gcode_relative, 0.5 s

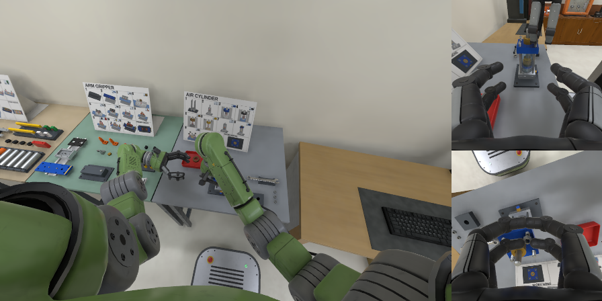R 418 109 161, 0 0 -100, 26 97 0, 0, tips 19 -5 129, 18 4 130, -18 12 131, -18 -11 131. L 461 259 160, 0 -97 -26, -100 0 0, 72, tips 18 44 147, 18 -44 147, -18 -43 147, -18 44 146. Base. Camera 106 13 829, 58 8 -81, 14 -99 0

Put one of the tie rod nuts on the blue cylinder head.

T1 G91 G1 X0.5 Y0.5 Z-4.2
T2 G91 G1 X0.0 Y0.0 Z0.0 A0.0 B0.0 C0.0 S71.9
